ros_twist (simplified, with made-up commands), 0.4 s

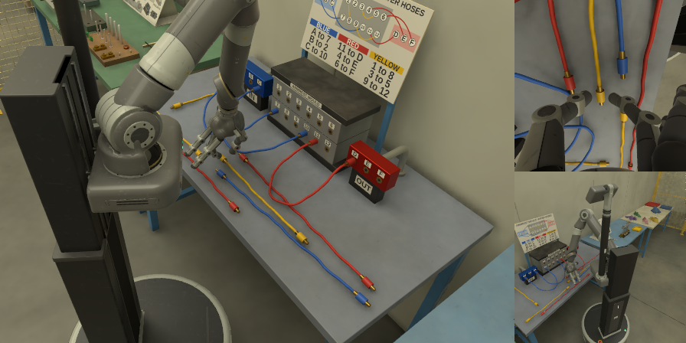R 293 334 60, -3 11 -99, -93 -38 -1, 29, tips 0 -27 176, 30 125 157, 0 25 178, -30 123 158. Base. Camera 228 -830 1026, 11 73 -67, 99 -11 5

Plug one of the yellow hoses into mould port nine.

twist: {linear: {x: 0.003, y: 0.002, z: -0.065}, angular: {x: 0.00, y: 0.00, z: 0.00}}
gripper: {position: 0.029}
thumb: {thumb_x: 0.000, thumb_y: 0.000, thumb_z: 0.000}
index: {index_x: 0.000, index_y: 0.000, index_z: 0.000}
middle: {middle_x: 0.000, middle_y: 0.000, middle_z: 0.000}
ring: {ring_x: 0.000, ring_y: 0.000, ring_z: 0.000}
cmd_vel: {linear: {x: 0.000, y: 0.000}, angular: {z: 0.000}}
